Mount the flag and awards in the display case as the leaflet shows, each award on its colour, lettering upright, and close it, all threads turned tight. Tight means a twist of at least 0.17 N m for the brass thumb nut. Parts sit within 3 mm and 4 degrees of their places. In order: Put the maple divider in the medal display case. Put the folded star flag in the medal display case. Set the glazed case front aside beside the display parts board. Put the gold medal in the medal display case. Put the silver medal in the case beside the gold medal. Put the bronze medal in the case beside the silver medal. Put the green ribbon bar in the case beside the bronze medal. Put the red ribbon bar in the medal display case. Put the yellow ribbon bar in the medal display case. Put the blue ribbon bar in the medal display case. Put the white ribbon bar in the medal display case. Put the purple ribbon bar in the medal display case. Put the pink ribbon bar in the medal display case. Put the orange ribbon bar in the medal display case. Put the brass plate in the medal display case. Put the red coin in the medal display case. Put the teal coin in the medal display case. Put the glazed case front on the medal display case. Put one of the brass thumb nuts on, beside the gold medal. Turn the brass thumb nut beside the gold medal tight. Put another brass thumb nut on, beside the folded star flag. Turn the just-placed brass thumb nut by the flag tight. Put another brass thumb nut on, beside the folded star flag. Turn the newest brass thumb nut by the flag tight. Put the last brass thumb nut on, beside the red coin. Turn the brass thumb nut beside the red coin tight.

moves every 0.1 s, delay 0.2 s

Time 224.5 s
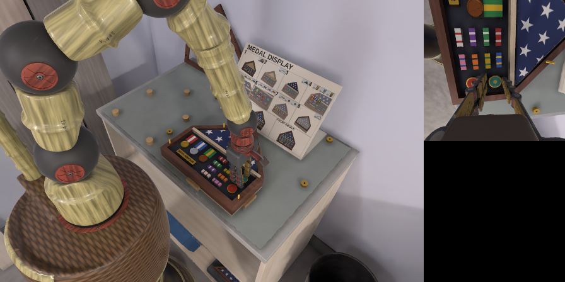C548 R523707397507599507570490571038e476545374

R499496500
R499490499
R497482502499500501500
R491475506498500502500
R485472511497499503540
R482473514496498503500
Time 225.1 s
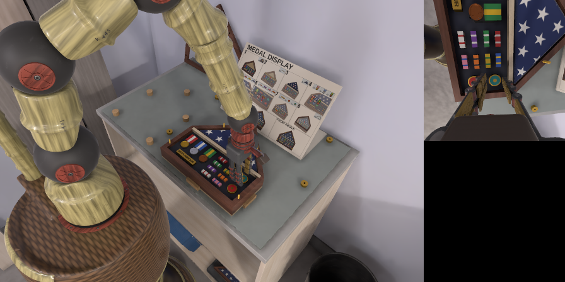C548 R522703398506600506570492571040e474543374

R482477513496498503500
R486484510497499503500
R491490506498499503500
hold
hold
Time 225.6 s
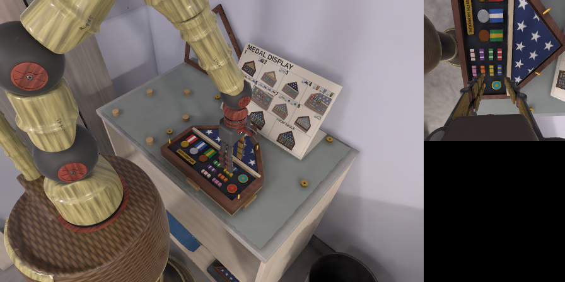C548 R515693403502600500569498572054e465536376

hold
hold
hold
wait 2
R498491504501500500480
R497484510
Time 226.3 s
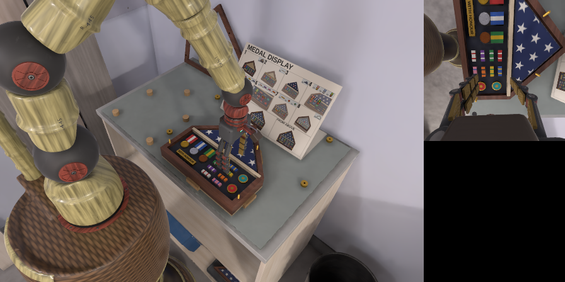C548 R514692404500600500568500573080e465535376

R496477522500501500500
R494476532
R494476542
R493479545
R493481546501501500500
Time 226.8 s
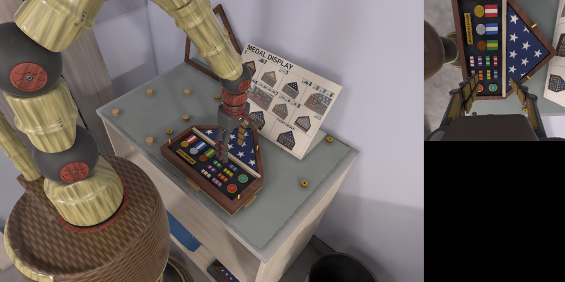C548 R513684412500600500569500572080e460532377

R492482546
R492483546
R492484546
R493485547501501501500
R494485548
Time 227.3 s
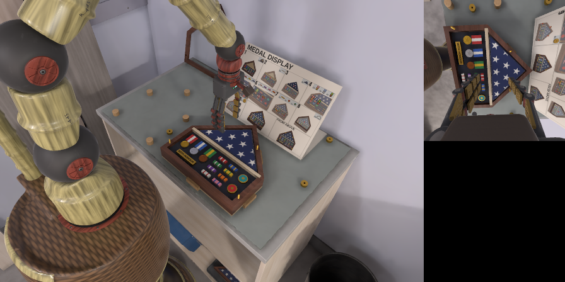C548 R510675435501600499570500571069e456531385

R493486547502501500500
R493486547503501498500
R492486546505501497500
R493485547507500495500
R494486547509500493500
